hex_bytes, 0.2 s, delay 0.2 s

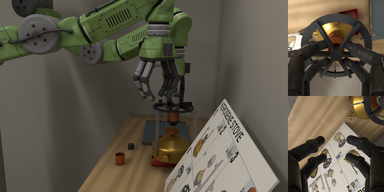R 37 152 693, 0 100 0, 85 0 52, 37, tips 19 -27 147, 18 26 147, -18 26 146, -18 -26 146. L 99 215 839, 0 100 0, 32 0 95, 23, tips 18 20 146, 18 -19 146, -18 -18 146, -18 20 146. Base. Camera 427, 0 22 97, 100 -2 0

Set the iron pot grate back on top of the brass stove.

800800800800800800B488008008008008008008008008008008008007FE7FE80C800800800EED7F884D82D80679284780679385380686E84D800800800
